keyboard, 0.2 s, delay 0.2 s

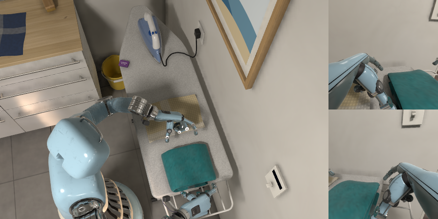R 129 1368 327, -17 77 62, 97 0 26, 72, tips 16 23 126, 16 155 127, 7 69 81, -9 63 71, -21 61 63. L 65 1371 568, 17 76 -62, -96 0 -26, 73, tips 16 -23 126, 16 -156 127, 7 -69 81, -10 -63 71, -21 -61 63. Camera 2337, -1 89 45, 100 1 0

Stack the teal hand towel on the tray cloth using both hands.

R> f13 w1 L> f11 s1
